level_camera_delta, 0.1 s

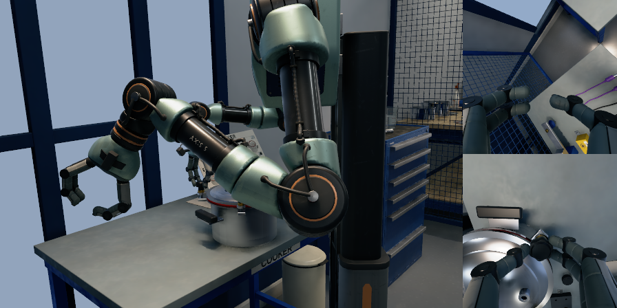R -116 366 1321, 0 100 0, -66 0 75, 27, tips 0 -22 145, 12 21 146, -12 22 147. L -275 237 707, -58 81 4, 81 58 -6, 25, tips 0 22 130, 12 -20 131, -12 -20 130. Base. Camera 556, -1 20 98, 100 4 0

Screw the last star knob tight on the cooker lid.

R500500500500499500486t500501500i500499500m500499500 L500500500500500500500t500501500i500500500m500500500 B500500500
